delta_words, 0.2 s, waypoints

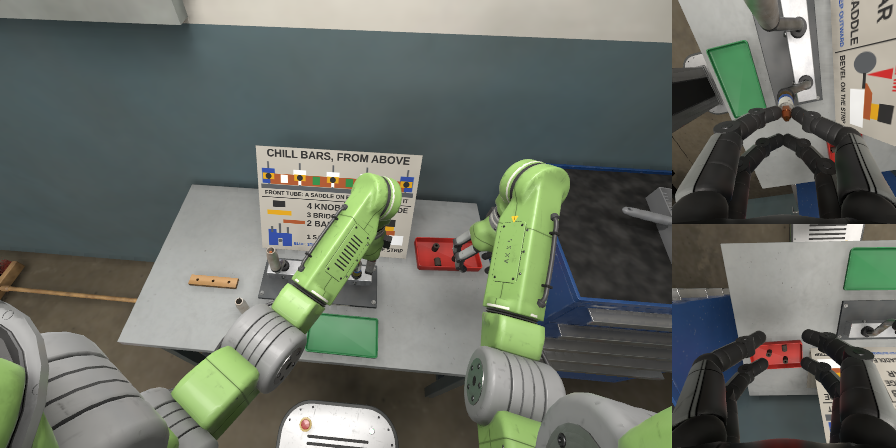R 316 625 332, 0 100 0, -100 0 8, 39, tips 18 -27 146, 18 28 146, -18 28 147, -18 -27 146. L 70 683 360, 0 100 0, 32 0 95, 8, tips 18 15 146, 18 -10 146, -18 -6 146, -18 5 146. Base. Head 5 55. Camera 1666, 0 82 57, 100 0 0

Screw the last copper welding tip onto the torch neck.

R right 0 open 1t500501500i500500500m500500500r500500500 L left 2 near 3 cw 9 close 8t500489495i500515493m500516491r500483491 B500500500 E500500
